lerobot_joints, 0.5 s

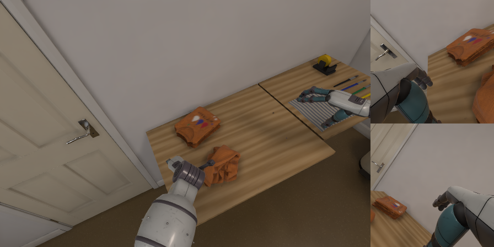R joints 77 69 -63 142 17 -51 66, 612 -136 1103, 52 23 -82, 75 33 57, 119, tips 21 -14 152, 30 130 154, 6 130 154. L joints 73 79 -63 119 44 -66 68, 645 444 939, 0 0 -100, -94 -33 0, 102, tips 22 3 154, 30 -119 155, 6 -121 154. Torso joints 481. Base. Camera 264 429 1734, 64 -9 -77, -32 -93 -16
{"right_j1.pos": 77.5, "right_j2.pos": 68.9, "right_j3.pos": -62.6, "right_j4.pos": 142.3, "right_j5.pos": 16.9, "right_j6.pos": -51.2, "right_j7.pos": 66.3, "right_grip.pos": 100, "right_thumb_x.pos": 21.4, "right_thumb_y.pos": -13.5, "right_thumb_z.pos": 151.9, "right_index_x.pos": 29.9, "right_index_y.pos": 129.7, "right_index_z.pos": 153.6, "right_middle_x.pos": 5.8, "right_middle_y.pos": 130.3, "right_middle_z.pos": 154.5, "left_j1.pos": 73.1, "left_j2.pos": 78.7, "left_j3.pos": -62.6, "left_j4.pos": 119.0, "left_j5.pos": 43.6, "left_j6.pos": -66.1, "left_j7.pos": 68.1, "left_grip.pos": 86, "left_thumb_x.pos": 21.6, "left_thumb_y.pos": 3.0, "left_thumb_z.pos": 153.8, "left_index_x.pos": 29.8, "left_index_y.pos": -118.9, "left_index_z.pos": 154.8, "left_middle_x.pos": 5.9, "left_middle_y.pos": -120.9, "left_middle_z.pos": 154.4, "t1.pos": 480.8, "forward.pos": 0.0, "left.pos": 0.0, "turn_left.pos": 0.0}

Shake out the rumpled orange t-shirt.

{"right_j1.pos": 77.5, "right_j2.pos": 68.9, "right_j3.pos": -62.6, "right_j4.pos": 142.4, "right_j5.pos": 16.9, "right_j6.pos": -51.2, "right_j7.pos": 66.3, "right_grip.pos": 100, "right_thumb_x.pos": 21.3, "right_thumb_y.pos": -13.4, "right_thumb_z.pos": 152.0, "right_index_x.pos": 30.0, "right_index_y.pos": 129.5, "right_index_z.pos": 153.6, "right_middle_x.pos": 5.7, "right_middle_y.pos": 130.2, "right_middle_z.pos": 154.5, "left_j1.pos": 72.9, "left_j2.pos": 73.9, "left_j3.pos": -64.9, "left_j4.pos": 124.2, "left_j5.pos": 38.0, "left_j6.pos": -72.6, "left_j7.pos": 75.4, "left_grip.pos": 89, "left_thumb_x.pos": 21.8, "left_thumb_y.pos": 5.3, "left_thumb_z.pos": 153.5, "left_index_x.pos": 29.7, "left_index_y.pos": -120.7, "left_index_z.pos": 154.5, "left_middle_x.pos": 5.9, "left_middle_y.pos": -121.1, "left_middle_z.pos": 154.4, "t1.pos": 480.7, "forward.pos": -0.1, "left.pos": 0.0, "turn_left.pos": 0.0}
